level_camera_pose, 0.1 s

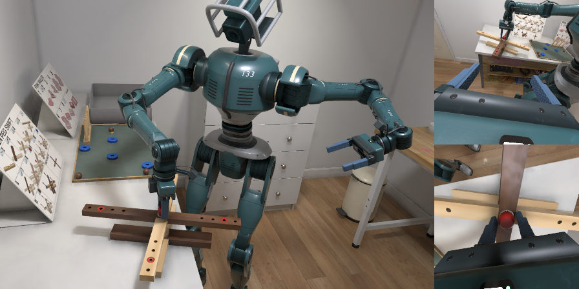R -103 676 885, 0 100 0, 32 0 -95, 40. L 434 494 984, -92 37 -12, -12 0 99, 110. Base. Camera 796, 4 44 90, 100 -10 0
R474669471500600500532500405040 L609623496408537488488500599110 B500500500

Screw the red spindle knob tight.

R474669471500600500532500405033
